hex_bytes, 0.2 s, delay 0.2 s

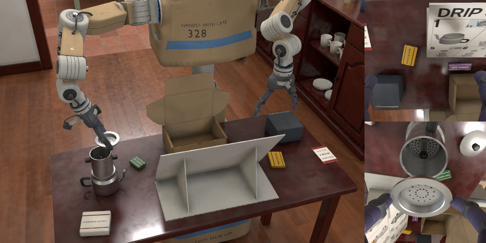R -260 863 1044, 35 92 15, -38 0 92, 76, tips 0 -52 146, 0 41 146. L 322 792 1108, 0 100 0, -96 0 -28, 126, tips 0 75 146, 0 -74 147. Base. Camera 1091, 0 61 80, 100 0 0

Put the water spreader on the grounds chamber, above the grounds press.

8617EF8408277F2839834800800800800800800800800800800800800000800800800800800800800800800
